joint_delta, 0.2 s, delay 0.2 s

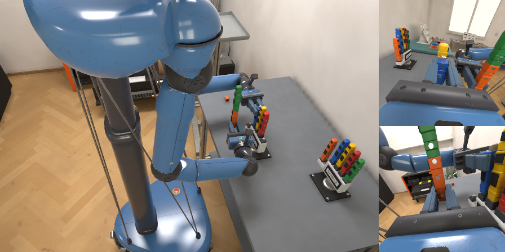R joints -2 -18 95 92 -83 77, 328 15 954, 9 100 0, 100 -9 0, 22. L joints 4 1 86 90 -95 86, 436 18 1001, -1 -100 1, -100 1 -2, 23. Torso joints 751. Base. Camera -36 -731 1770, 15 68 -72, 98 -22 1

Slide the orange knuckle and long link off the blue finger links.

R501500500501499500478 L499497498500505500477 B500500500
